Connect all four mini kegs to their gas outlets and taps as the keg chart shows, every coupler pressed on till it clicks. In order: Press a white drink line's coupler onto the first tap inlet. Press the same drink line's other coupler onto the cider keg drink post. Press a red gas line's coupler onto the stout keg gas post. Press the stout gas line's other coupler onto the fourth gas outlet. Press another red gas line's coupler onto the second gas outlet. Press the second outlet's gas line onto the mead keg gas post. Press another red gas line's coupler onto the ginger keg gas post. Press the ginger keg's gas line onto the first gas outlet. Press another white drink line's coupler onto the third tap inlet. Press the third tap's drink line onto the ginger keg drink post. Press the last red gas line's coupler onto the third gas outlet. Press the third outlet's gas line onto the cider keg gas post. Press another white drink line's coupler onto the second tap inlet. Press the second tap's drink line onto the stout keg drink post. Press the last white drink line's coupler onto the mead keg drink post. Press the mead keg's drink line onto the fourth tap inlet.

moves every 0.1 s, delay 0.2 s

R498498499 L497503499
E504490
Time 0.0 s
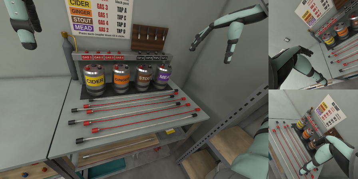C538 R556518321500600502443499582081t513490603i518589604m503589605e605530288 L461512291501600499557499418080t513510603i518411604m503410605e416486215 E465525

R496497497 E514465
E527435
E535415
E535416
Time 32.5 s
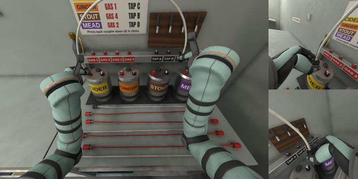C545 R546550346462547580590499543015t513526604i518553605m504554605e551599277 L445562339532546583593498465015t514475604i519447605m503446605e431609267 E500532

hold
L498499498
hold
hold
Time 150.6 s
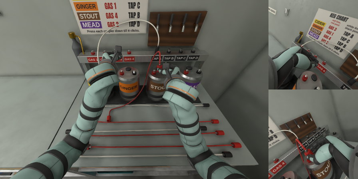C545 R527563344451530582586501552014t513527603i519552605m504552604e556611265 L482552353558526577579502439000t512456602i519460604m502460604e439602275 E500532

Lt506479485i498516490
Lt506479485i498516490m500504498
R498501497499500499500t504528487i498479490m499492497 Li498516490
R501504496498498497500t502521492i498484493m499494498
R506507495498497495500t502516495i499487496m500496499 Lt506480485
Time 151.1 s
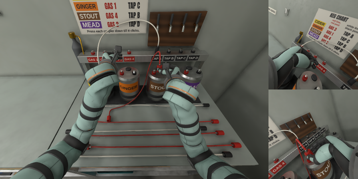C545 R527563343451531582586501552014t513527603i519552605m504552604e556611265 L482552353558526577579503439000t512449598i517463602m504466601e438602275 E500532

R512509493497496493500t501513496i502489497m501498500 Lt505482487i498515491
R516512493495494490500t501511497i500491497
R517514494494493489500t500510497i500491497m500499499
R518514493493493489500t500508498i500492497m500499499 Li498515491m500503498
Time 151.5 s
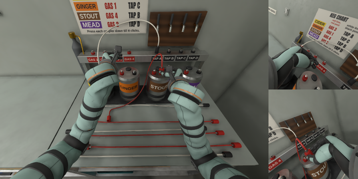C545 R532567341450539577583496556015t514526604i517553605m504552605e563612262 L482552353558526577579503439000t512449598i518463602m504466601e439602275 E500532

R518514493493493488500i500493498 Lt505483487
R517515493494493488500t501507498i500494498m500499500e543493488
R516515493494492489500m500498500 Lt505482487m500504498
R517515493493492489500t500503500i500499500m500498500 Lt506480485i498516489
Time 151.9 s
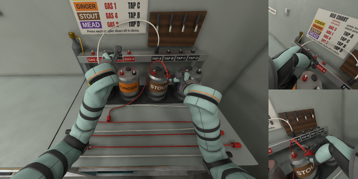C545 R541574339450555567575488565010t513528603i518549604m504552604e576612259 L482552353558526577579503439000t512449598i518463602m504466601e438602275 E500532

R499499498500500500500t499495502i500504502m500500501 L498500498
Rt499498502i500501502m500497501 Li498516490m500504497
Rt499500502i500499502m500496501
R496500498t500503501i500496501m500495500
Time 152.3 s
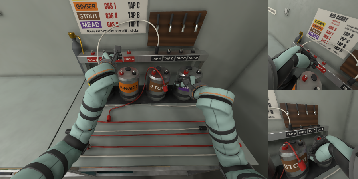C545 R545577338450560563571485569007t513530603i517549604m504551605e579611257 L482552353558526577579503439000t512449598i517464601m504466601e438602275 E500532

Rt500505500i500494500m499494500
Rt500506500i500494500m499494500
Rt500503500i500497499m500500499
R496501498500501499500t500499500i500501500m500504500
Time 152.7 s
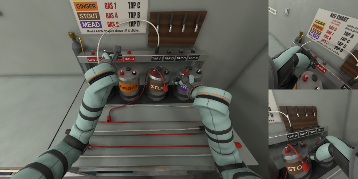C545 R545577338451559563571485569000t513533605i518545606m503545606e579611257 L482552353558526577579503439000t512448598i517463602m504466600e438602275 E500532

R496502496499502499500t500490500i501512501m500513500
R495504494498503499500t500483500i501520501m500517501
R494507492497505499500t500482500i500520500m500515500
R494509492496507498500i500514499m500511500
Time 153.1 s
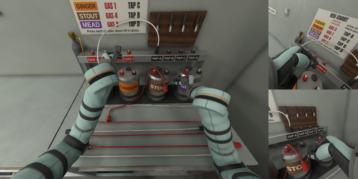C545 R544578337452560564572485567008t513529605i518548607m503551605e577612257 L482552353558526577579503439000t512448598i517463602m504466600e438602275 E500532

R493510494496508498500
R493511496496508498500
R494512498496508498500e501500499
R494511499496508498500
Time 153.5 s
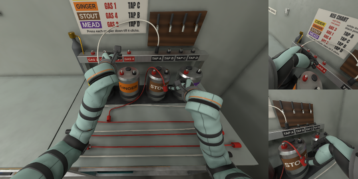C545 R543582335461565566579487560038t512514605i518565606m503565606e569615256 L482552353558526577579503439000t512448598i517463602m504466600e438602275 E500532

R494511500496508498500
R493510502496507498500
R494508503497506498500
R495507503498505498500
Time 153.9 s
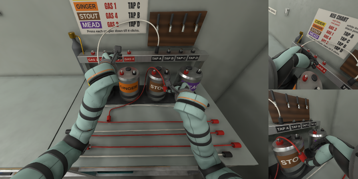C545 R542587335471569566586489550040t512513605i518565606m503565606e563616257 L482552353558526577579503439000t512448598i517463602m504466600e438602275 E500532

R496505502498503499500
R496502501
hold
hold
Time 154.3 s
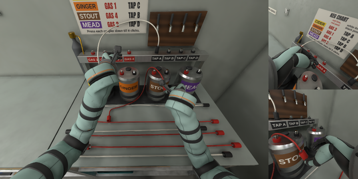C545 R541590337476572565589489545040t512513605i518565606m503565606e560616257 L482552353558526577579503439000t512448598i517463602m504466600e438602275 E500532

hold
R497502500
R497503503501501500500
R495505506502501500500
R494506508502500500500
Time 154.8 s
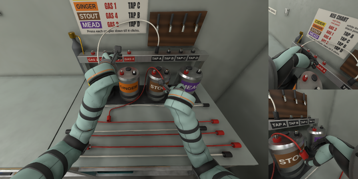C545 R541590338476572565589489545040t512513605i518565606m503565606e560616258 L482552353558526577579503439000t512448598i517463602m504466600e438602275 E500532

R494507508502499500500e523493505
R493507507502499500500
R495505506
R496504503501500500500
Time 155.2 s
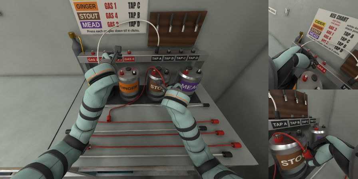C545 R539593342476570567589488544040t512513605i518565606m503565606e564615259 L482552353558526577579503439000t512448598i517463602m504466600e438602275 E500532

R496502500
hold
hold
R497500500t500505500i500496500m500497500
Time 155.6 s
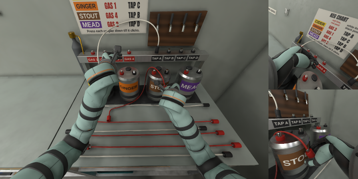C545 R538594344476569568589488544040t512513605i518565606m503565606e564615259 L482552352558526577579503439000t512448598i517463602m504466600e438602275 E500532

Rt500507500i500494500m500494500
Ri500493500
Rt500506500i500493500m500494500
Rt500506500i500493500m500494500
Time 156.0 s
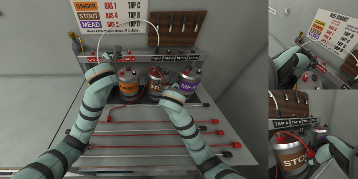C545 R538594344476569568589488544029t513519605i518560606m503560606e564614259 L482552352558526577579502439000t512448598i517463602m504466600e438602275 E500532

Rt500506500i500493500m500494500
Rt500505499i500493499m500494499
Ri499496499m500498499
Rt501511497i499493498m500498499
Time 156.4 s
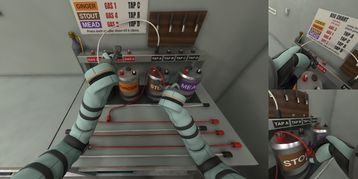C545 R538594344476569568589488544019t513523605i518554606m503555606e564614259 L482552352558526577579503439000t512448598i517463602m504466600e438602275 E500532

Rt502518494i499490496m501496498
Rt502519494i499489496m501495498
Ri500488496m500494498
Rm500494498
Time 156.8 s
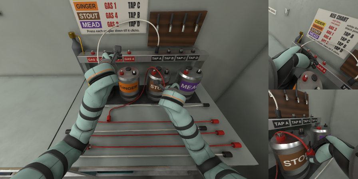C545 R538594344476569568589488544017t513525604i518553606m504554605e564614259 L482552352558526577579503439000t512448598i517463602m504466600e438602275 E500532

hold
Ri499488496
hold
hold
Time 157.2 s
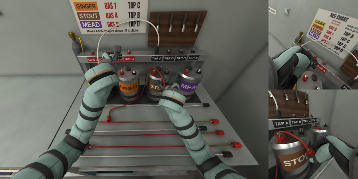C545 R538594344476569568589488544017t513524605i518553606m504554605e564614259 L482552352558526577579503439000t512448598i517463602m504466600e438602275 E500532

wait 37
R498496498501499501500
R498490496502499502500
R498484494504499503500
R497480494506499504500e514494504
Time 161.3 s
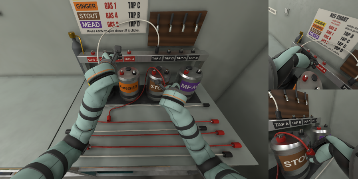C545 R538592344474567569589489545017t513524605i518553606m504554605e564614259 L482552352558526577579503439000t512448598i517463602m504466600e438602275 E500532

R496477494507499505500
R495476495507499505500
R493478496507499505500
R492479498508499506500e513494506
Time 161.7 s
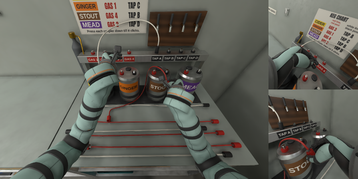C545 R538582342468558575589491545017t513524605i518553606m504554605e562614261 L482552353558526577579503439000t512448598i517463602m504466600e438602275 E500532

R490479500508499506500
R490479501507499506500 L499500498
R490480504507499506500e514491508
R490484507508499505500
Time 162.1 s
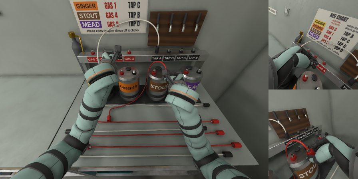C545 R535572343462546580589495545017t513524605i518553606m504554605e560611264 L482552352558526577579503439000t512448598i517463602m504466600e438602275 E500532

R489490508508499505500
R488495508507498506500
R485499511506499505500
R483502516505499503500
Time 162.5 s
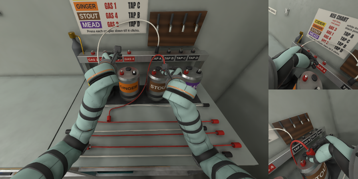C545 R531566347457533584589498546017t513524605i518553606m504554605e562609266 L482552352558526577579503439000t512448598i517463602m504466600e438602275 E500532

R484505520504499503500
R486507522504499503500e515490508
R491509519
R496511515
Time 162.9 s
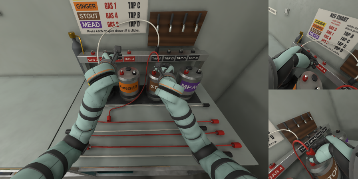C545 R524568356455525585588499547017t513524605i518553606m504554605e561607269 L482552352558526577579502439000t512448598i517463602m504466600e439602275 E500532

R498509510
R499506506
R498504502e508498500
hold
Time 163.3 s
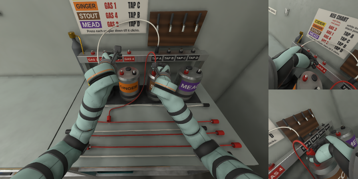C545 R524571362454525586588499547017t513524605i518553606m504554605e563606270 L482552352558526577579503439000t512448598i517463602m504466600e438602274 E500532

hold
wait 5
R498501499501500500500
hold
R498501499501500501500
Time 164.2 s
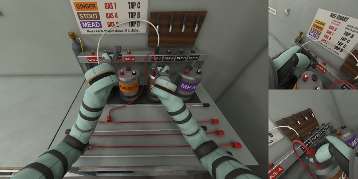C545 R524572362454524586588499547017t513524605i518553606m504554605e562606269 L482552352558526577579503439000t512448598i517463602m504466600e438602275 E500532

R498501499502500501500
R497502499502500501500
R497503499e505501498
R498502498501500500500
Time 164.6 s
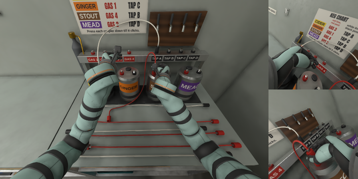C545 R524572363454522586588500547017t513524605i518553606m504554605e562607269 L482552352558526577579503439000t512448598i517463602m504466600e438602274 E500532

R498502498502500501500e505502497
R498502499
R498502499502500500500
R498502498502500500500
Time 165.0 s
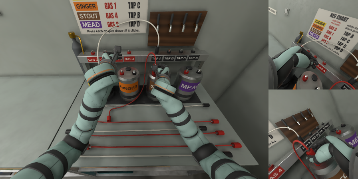C545 R524573363454520587588500547017t513524605i518553606m504554605e560609267 L482552352558526577579503439000t512448598i517463602m504466600e438602275 E500532

R498503498501500501500
R498504498
R498504498
R497504498
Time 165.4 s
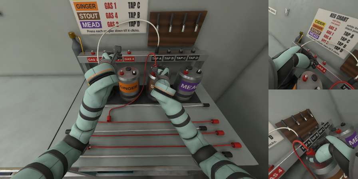C545 R524574363454518587589500547017t513524605i518553606m504554605e561610266 L482552352558526577579503439000t512448598i517463602m504466600e438602275 E500532

R497504499
R498504499
R500499498500500500500 L498500498
R499498498
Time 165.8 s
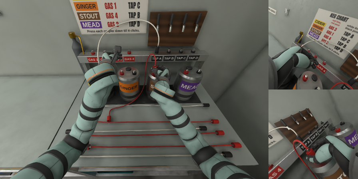C545 R524575363454517587589500546017t514524605i518553606m504554605e561610266 L482552352558526577579503439000t512448598i517463602m504466600e438602275 E500532

hold
R498499498
hold
hold
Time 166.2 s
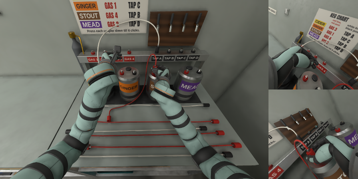C545 R525575363454517587589501546017t513524605i518553606m504553605e561610265 L482552352558526577579502439000t512448598i517463602m504466600e438602274 E500532

R497500498t502521493i499485495m500494498
Rt504531486i498479491m500490496
Rt504534484i498477490m500489495
R497502498500499499500i500476489
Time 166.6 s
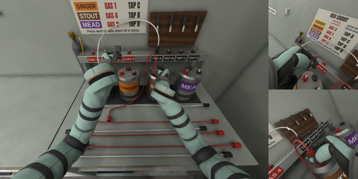C545 R524575363454517587589501546017t513524605i518553606m503554605e560610265 L482552352558526577579503439000t512448598i517463602m504466600e438602274 E500532

R497504498i502475489m501489495
R498504498
R497505499500500500500
R497506499
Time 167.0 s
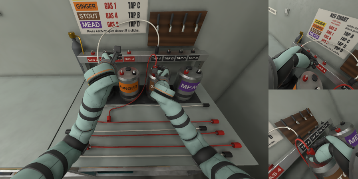C545 R524575363454517587588500547015t514526604i518553606m503553605e561610265 L481552352558526577579503439000t512448598i517463602m504466600e438602275 E500532

R497506498e505501498
R497506499
R497507499e503502498
R498507499t500533484i498476489
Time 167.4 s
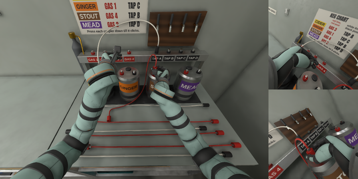C545 R524576363454517587588500547015t515526604i518553606m503553605e560611265 L481552352558526577579503439000t512448598i517463602m504466600e438602275 E500532

R498508499
R498509499
R498508498
R498507498
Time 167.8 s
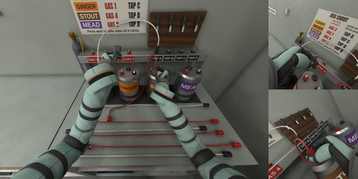C545 R524577363454516587588500547015t515526604i519553606m503553605e559612264 L481552353558526577579503439000t512448598i517463602m504466600e438602275 E500532

hold
hold
Rt502533483i497477489
hold
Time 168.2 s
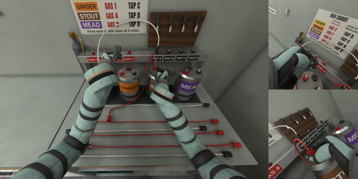C545 R524578363454516587588500547015t516526604i519553606m504553605e559612263 L482552353558526577579503439000t512448598i517463602m504466600e438602275 E500532

hold
R498505499
R498504499
R499503499
R499502499
R499501498
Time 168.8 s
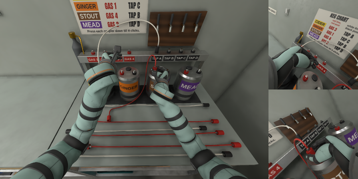C545 R524578363454517587588500547015t516526604i519553606m504554605e559612264 L482552353558526577579503439000t512448598i517463602m504466600e438602275 E500532

R498501498
R498500498
R498499498
R498498498
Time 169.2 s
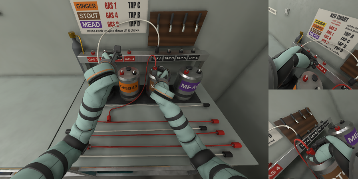C545 R524577363454517587588500547015t515526604i519553606m503554605e558612263 L482552352558526577579503439000t512448598i517463602m504466600e439602275 E500532

hold
hold
Rt503526489i499482493m501491496
Rt501509497i499494498m500497499
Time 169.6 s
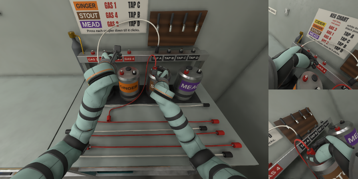C546 R524577362454517587588500547015t513526604i518552605m503554605e558612263 L481552352558526577579502439000t512448598i517463602m504466600e439602274 E500532

Rt500499500i500501500m500501500
Ri499502500m500501500
Rt501499500i500502500m500502500
Rt501499500i500502500m500502500 L499501498
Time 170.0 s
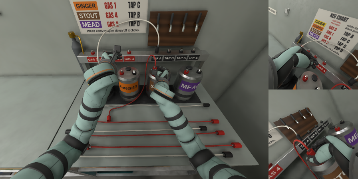C545 R524577362454517587588500547020t513523605i518554606m503555605e558612263 L481552352558526577579503439000t512448598i517463602m504466600e438602274 E500532

Rt501495500i500505500m500506500
Rt500491500i500509500m500509500
Rt500493500i500507500m500506500
hold
Rt500499500i499501500
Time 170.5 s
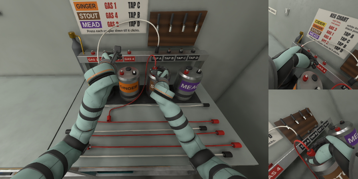C545 R524576363454517587588500547033t513517605i518562606m503562605e558612263 L482552352558526577579503439000t512448598i517463602m504466600e438602274 E500532

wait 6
R497501498
hold
hold
hold
R499499496t500501500i500499500m500499500 L498501497500501501500t505485489i498512492m500501499e496493506
R500497493 L496503495501503502500t503503500i500499499m499490503
